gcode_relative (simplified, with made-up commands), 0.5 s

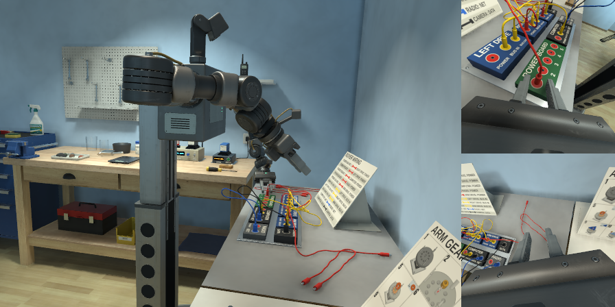R 470 -362 330, 65 29 -70, 42 -91 1, 29. L 319 377 51, 22 -84 -50, -97 -25 0, 32. Base. Camera 445 -1267 513, -19 97 -16, 98 20 3

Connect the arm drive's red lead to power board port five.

T1 G91 G1 X68.5 Y54.4 Z-53.0 A0.4 B-2.4 C-5.6 S39.5
T2 G91 G1 X-13.8 Y51.5 Z48.6
